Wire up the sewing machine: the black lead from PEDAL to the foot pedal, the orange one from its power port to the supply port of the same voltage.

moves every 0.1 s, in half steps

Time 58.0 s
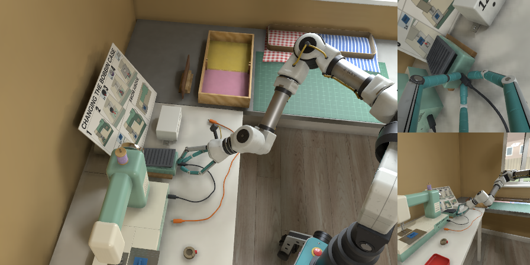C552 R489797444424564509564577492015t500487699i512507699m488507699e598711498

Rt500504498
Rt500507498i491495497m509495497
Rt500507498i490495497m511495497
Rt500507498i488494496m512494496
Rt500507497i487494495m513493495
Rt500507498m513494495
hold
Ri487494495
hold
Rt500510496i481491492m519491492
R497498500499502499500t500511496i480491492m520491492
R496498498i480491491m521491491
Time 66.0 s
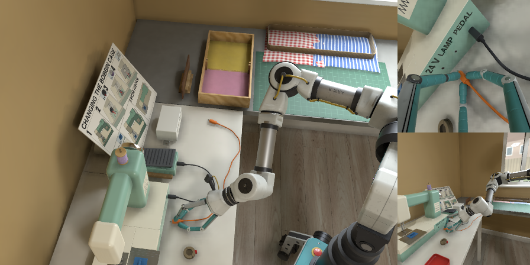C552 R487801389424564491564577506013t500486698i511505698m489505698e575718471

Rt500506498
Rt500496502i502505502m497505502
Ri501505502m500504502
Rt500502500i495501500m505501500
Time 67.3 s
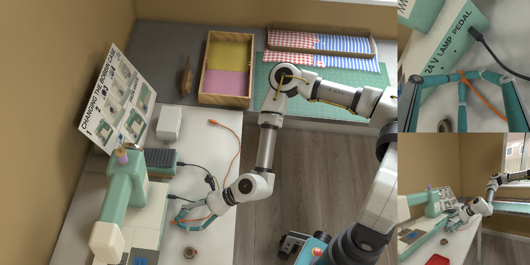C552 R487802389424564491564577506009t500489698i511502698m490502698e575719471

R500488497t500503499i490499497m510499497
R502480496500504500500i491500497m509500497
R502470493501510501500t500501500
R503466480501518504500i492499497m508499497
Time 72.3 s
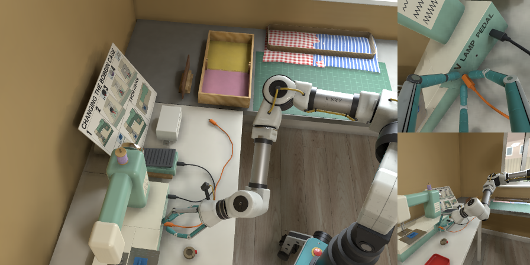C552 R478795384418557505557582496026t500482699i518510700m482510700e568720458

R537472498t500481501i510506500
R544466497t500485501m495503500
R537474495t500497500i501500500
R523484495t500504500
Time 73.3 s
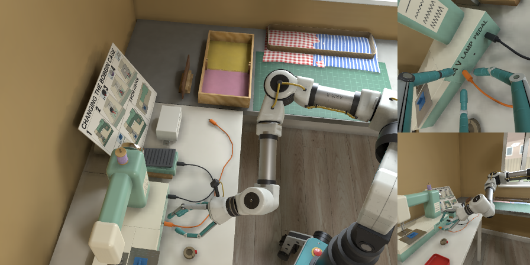C552 R485790384419558506557582495043t500472699i524514699m476514700e569717461

R476530489498520480500t500505500i496498500m504497500
R475528491t500505500i496498500m505498500
R476524498t500505500i496498500m505498500
R480518499i496498500m505497500
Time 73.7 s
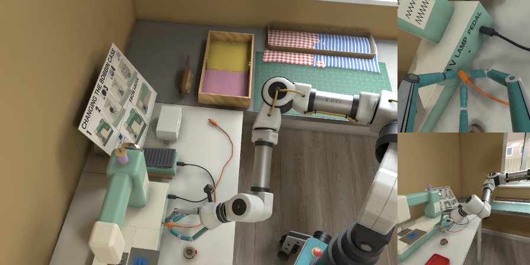C552 R481795384425565512564576489027t500481699i518510699m482511700e566719454

R487512501t500503499i496498499m504497499
Rt500507498i491495497m509495497
Rt500500501i500500501m500500501
Rt500497501m499500501
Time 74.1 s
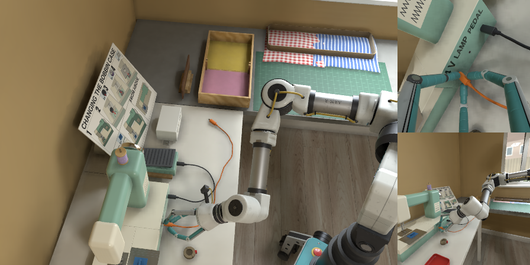C552 R479797384425565512564576489015t500486698i512507698m489507698e566720454

Rt500501500i498499500m502499500
Rt500508498i491494497m509495497
Rt500508498i491495497
Rt500507498i492496497m508495497
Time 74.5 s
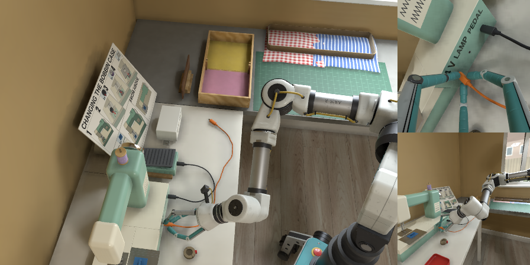C552 R479797384425564512563576489013t500486699i511506699m490506699e566720454

Rt500508498i491495497m510495497
Rt500508497i489494496m511494496
Rt500508497
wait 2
R499496499500498494500t500511497i483492493m517491493
R496494498499496490500t500512496i482491492m518491492
R494494500499496490500t500513496i481490492m519490492
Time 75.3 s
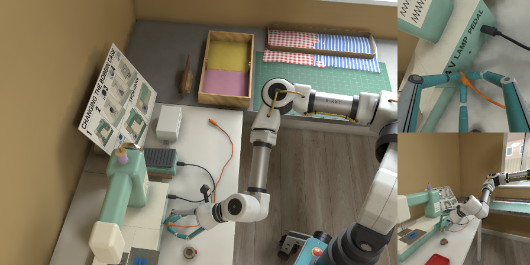C552 R479797384426566512565575489011t500488698i511506699m490505699e566719454

R492496500499498493500t500514495i479490491m521490490
R490498498t500514495i478489490m522489489
R489498500t500515495i477488489m524488489
R487500498
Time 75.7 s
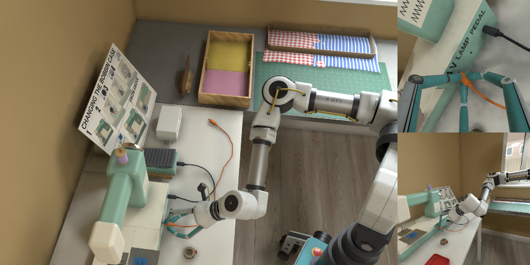C552 R479796384428568510568573489010t500490697i510507698m490506698e566718455

R486500500i476486489m524486489
R484500498
R486502500t500509497i474488488m526490488
R484504501
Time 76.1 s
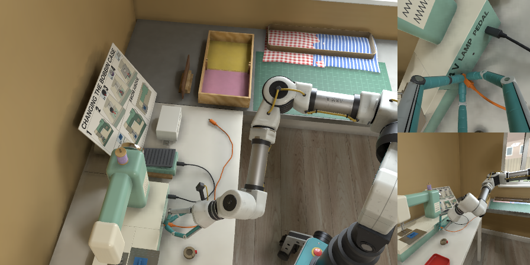C552 R477796384428568511567573489005t500495695i510506698m491502698e566718454

R484504501t500506498m526493488
Rt500505499i476489489m527494488
Rm526495489
hold
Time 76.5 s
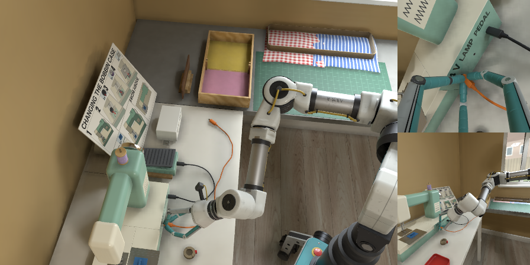C552 R477796384428568510568573489005t500496695i511507698m491504698e566718454

Rt500503500i474489489m526495490
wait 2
R487506501t500501500i486495495m514498495
Rt500500499i500499500m500499500
Rt500499500i501500500m499500500
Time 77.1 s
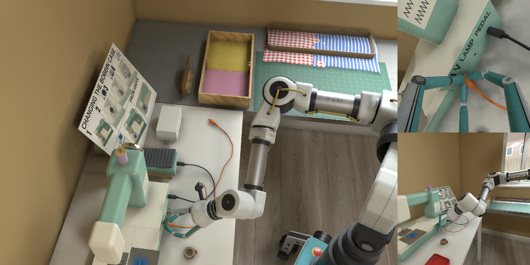C552 R476796384428568510568573489006t500497695i512508699m491505698e566717454

R490504501t500497501m499500500
R497500500t500498501
R503498500t500498501i500501500m499501500
R510492499t500491502i504503500m494504500
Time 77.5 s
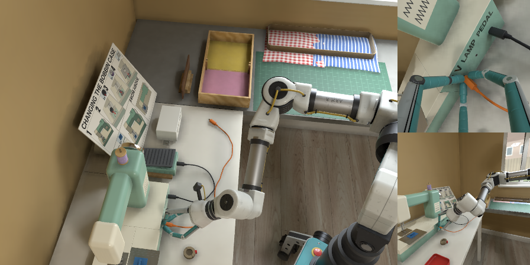C552 R476796384428568510568573489009t500495695i514508699m489505698e566717454

R520482498t500479504i511507500m489508501
R528472495t500473504i511506500m488508501
R536460494t500474504i506503501m492505501
R531464495t500478503
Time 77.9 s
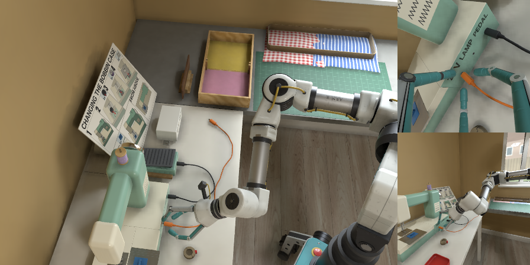C552 R480793384428569510568573489043t500472698i525515699m477514699e566716456

R520474495t500485502
Rt500502500
Rt500511500
Rt500511499
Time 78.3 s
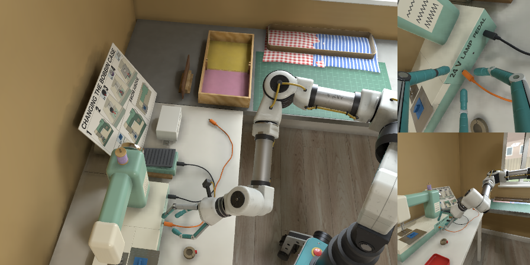C552 R482790384428568510568573489048t500465700i525515700m476514699e567714456

hold
R501500499t500503500i497498500m502499501
R504512499503502506500t500504500i495497499m504498500
R507526499503502511500t500507500i495497500m504497500
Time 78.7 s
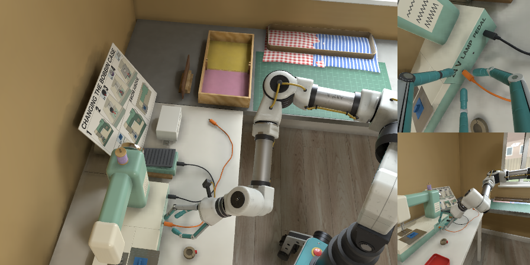C552 R483790384427568511567573489040t500473700i522513700m478513700e567714456

R499534499t500505500i496497500m505497500
R487530501501502507500t500505500i496498500m504497500
R479522501t500505500i496497500m505497500
R480516499t500501500i498499500m502499500
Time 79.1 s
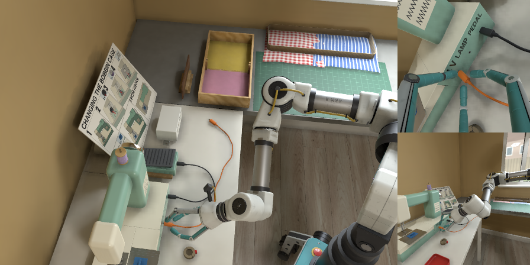C552 R482795384425565512564576489028t500479699i517510699m483510700e566719455

Rt500505499i493496498m507496498
Rt500502500i499500500m501500500
Rt500504499i496498499m504498499
Rt500501501i500500501m501500501
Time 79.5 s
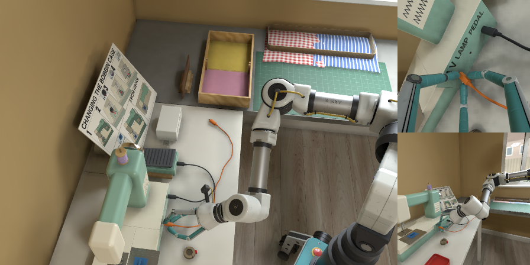C552 R479796384424564512563577489016t500485699i512507699m488507699e566719454

Rt500503501i497498501m503498501
Rt500503501m499501501
Rt500502499i498499499m502499499
Rt500504498i493496497m508496497
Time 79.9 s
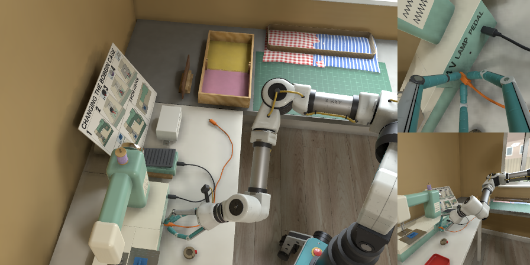C552 R479796384424564512563577489013t500488699i512506699m488507700e566719454

Rt500506497i491495496m510494496
Rt500502499i495498498m506497498
Ri493498498m507497498
Rt500502499i492497497m508496497
Rt500503499i491496496m509496496
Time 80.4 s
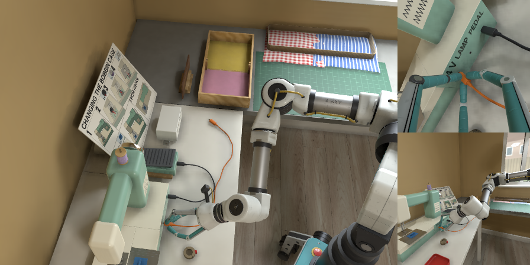C552 R479796384424564512563577489010t500490698i511505699m489505699e566719454

Ri490496496
Ri490497497m510497497
Rt500503499
R499498499t500508497i485494494m515493494
R494498500500498500500t500511496i481492492m519491492e500492503
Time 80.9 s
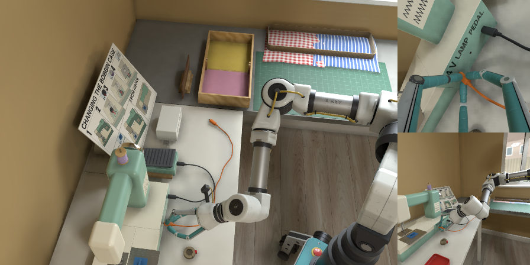C552 R479796384424564512563577489008t500491697i511505698m490505699e566719454

R493498501i479491491m520491491
R492498500i479491491m521490491
R490498498501498499500t500510496i476489489m524488489
R489500500i475488489m525488489
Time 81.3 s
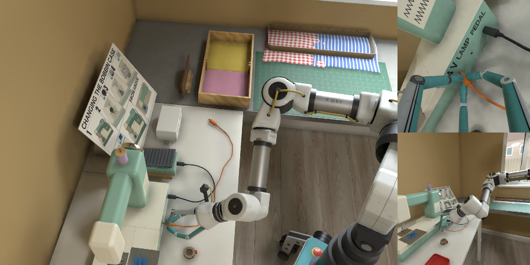C552 R479796384425565511564576490006t500494696i510506698m490505698e566718454

R489500500
R489500500500500500500t500508498m526489488
R486500500i475488488
R484500501
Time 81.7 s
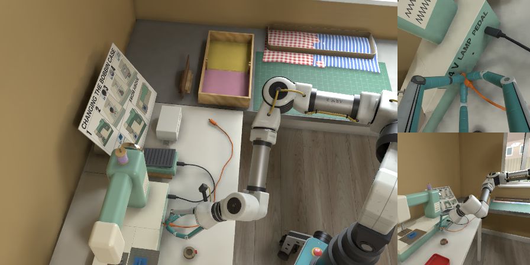C552 R478796384425565511564576490005t500496695i510506698m490506698e566718454

R483502502t500506498i476488489m527489488
R482502504
R483502505t500504499i476489489
Rt500502501i472490488m527490488
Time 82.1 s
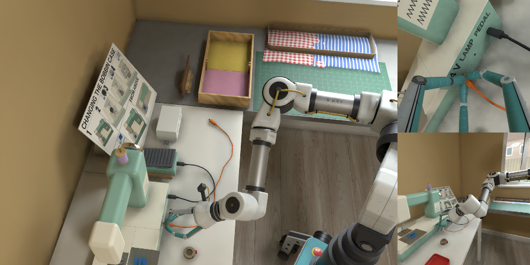C552 R477795384425565511564576490003t500499694i511505698m491505698e566718454

R487504504t500501501i473491489
Ri474492489
Rm527491488
hold
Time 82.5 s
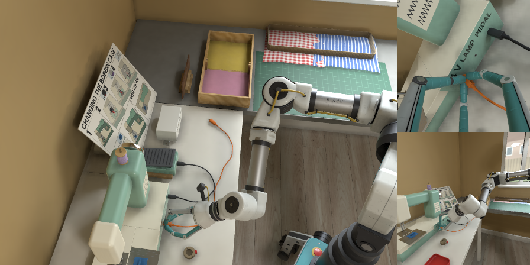C552 R477795384425565511564576490003t500498695i511505698m491505698e566718454

Ri473493489m528492488
R491502503
hold
Rt500500501i472494489m527493489
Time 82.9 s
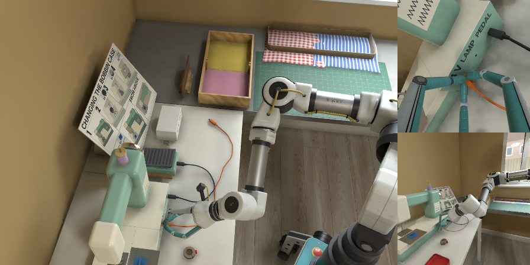C552 R476795384425565511564576490003t500498695i510505698m491505698e566718454

R489502503
Rm527493488
R486502502i472494489
Rt500499501i472495489m527494489
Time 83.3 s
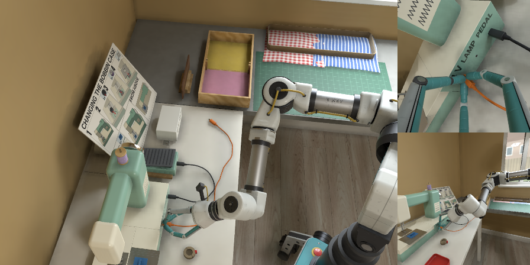C552 R476795385425565511564576490004t500498696i510506698m491506698e566718454

Rt500498501
hold
Ri473495489m526493489
Ri472495489m527493489
Rt500501500i471494489
R491504503
R494504500i471495489
R499504499
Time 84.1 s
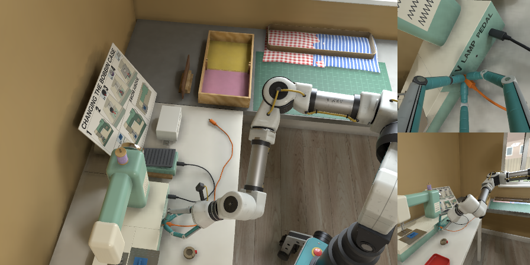C552 R476795385425565511564576490005t500496697i511506698m491506698e566718454

R503506497t501500500
R504506499
hold
Rm527494488
Rm528494488
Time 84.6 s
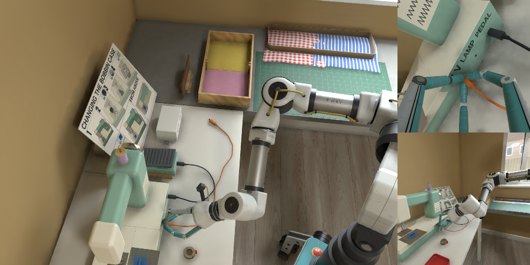C552 R476796385424565511564576490005t500495697i511505698m491505698e566718454

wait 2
R500504497i485497495m514497495
Rt500501500i500500501m500500501
Rt500499500i501501500m499501500
Rt500498500m499501500
Rt500497500i501502500m499502500
R500504497i501502500
